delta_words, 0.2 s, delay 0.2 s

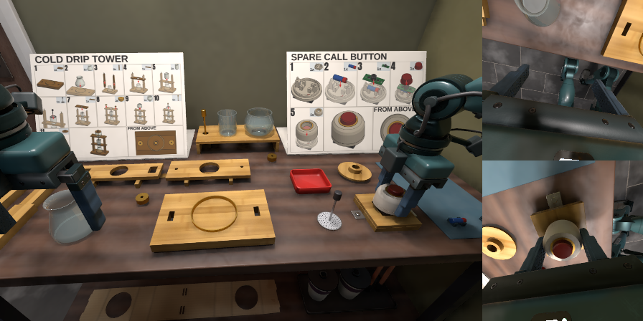R 306 317 334, 0 100 0, 4 0 -100, 58. L -254 231 201, 0 100 0, 100 0 5, 110. Base. Camera 363, 0 56 83, 100 0 0

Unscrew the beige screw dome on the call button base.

R down 1 close 10 L right 0 B500500500
